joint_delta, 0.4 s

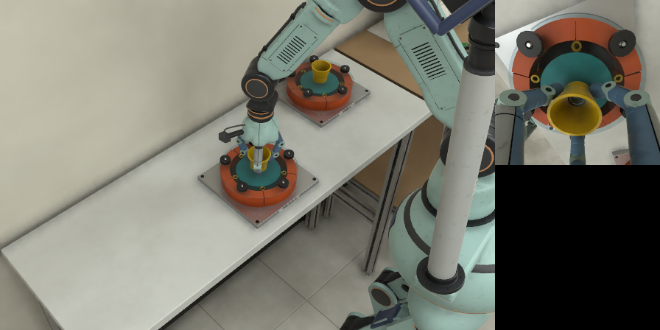R joints -18 25 116 -4 32 78, 400 136 910, 0 0 -100, 54 -84 0, 37, tips 0 -29 145, 23 13 144, -21 13 144. Torso joints 287. Base. Camera -186 945 1932, 42 -55 -72, -79 -61 1

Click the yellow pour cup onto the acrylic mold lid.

R500498499499503501537t500484501i516511502m482510503 B500500500
